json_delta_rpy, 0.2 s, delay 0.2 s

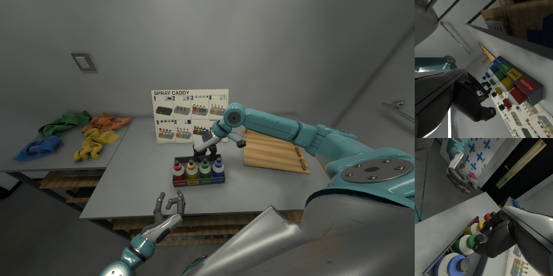R 409 -217 155, 0 0 -100, 36 93 0, 16, tips 15 25 124, 15 68 126, 7 43 72. L 352 -48 142, 91 -40 -9, 40 92 0, 23, tips 15 -20 124, 15 -74 125, 6 -44 74. Base. Head -32 45. Camera 115 -44 616, 60 -38 -70, -54 -84 0

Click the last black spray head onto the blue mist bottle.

{"right": {"position": {"x": -0.4, "y": 0.3, "z": 28.9}}}
